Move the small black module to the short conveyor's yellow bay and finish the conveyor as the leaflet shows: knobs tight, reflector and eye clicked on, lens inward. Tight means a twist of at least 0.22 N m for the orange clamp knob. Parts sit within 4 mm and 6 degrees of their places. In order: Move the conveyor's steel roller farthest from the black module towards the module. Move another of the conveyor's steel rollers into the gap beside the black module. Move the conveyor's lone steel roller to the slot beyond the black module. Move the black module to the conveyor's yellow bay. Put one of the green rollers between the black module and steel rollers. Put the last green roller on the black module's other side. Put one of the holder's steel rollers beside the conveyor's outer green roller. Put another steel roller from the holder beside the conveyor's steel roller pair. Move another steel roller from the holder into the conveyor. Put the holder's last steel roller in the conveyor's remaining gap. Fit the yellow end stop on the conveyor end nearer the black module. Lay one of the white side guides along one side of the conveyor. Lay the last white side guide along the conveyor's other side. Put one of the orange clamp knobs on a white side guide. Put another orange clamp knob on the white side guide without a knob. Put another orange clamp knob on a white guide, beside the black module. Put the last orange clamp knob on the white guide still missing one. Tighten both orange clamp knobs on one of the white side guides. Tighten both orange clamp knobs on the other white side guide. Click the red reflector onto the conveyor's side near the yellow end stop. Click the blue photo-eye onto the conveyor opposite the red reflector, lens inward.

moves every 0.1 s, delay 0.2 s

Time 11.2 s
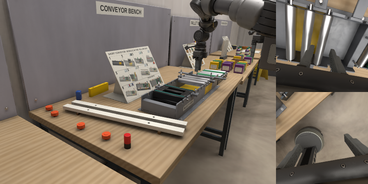C519 R693546559500600500587500550110e751456555 L596570552500600500560500580040e576475498

L500531500
L500523500e498521502
L501513500e498516501
L500507499
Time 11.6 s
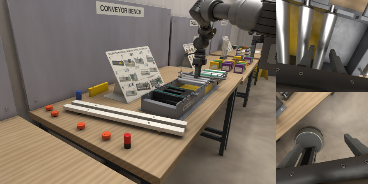C519 R693546559500600500587500550110e751456555 L596582552500600500559500581040e577483500

hold
hold
hold
L500500500500500500461
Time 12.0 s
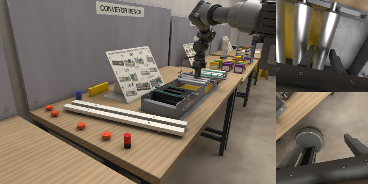C519 R693546559500600500587500550110e751456555 L597586552500600500559500581040e576487500

hold
L500500500
hold
hold
hold
